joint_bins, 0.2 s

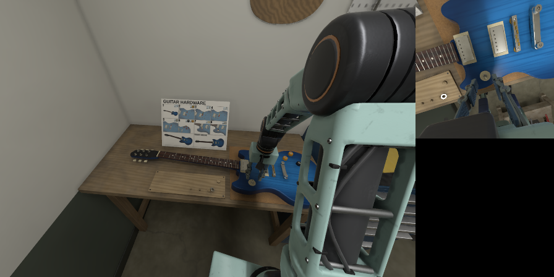R joints -18 22 -13 121 8 38 -6, 432 50 107, 0 1 -100, 9 -100 -1, 41. Torso joints 424. Base. Head 15 42. Camera 1 157 688, 72 19 -67, 26 -97 0

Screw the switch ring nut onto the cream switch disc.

125 128 128 127 129 131 136 75 128 128 128 128 128 128
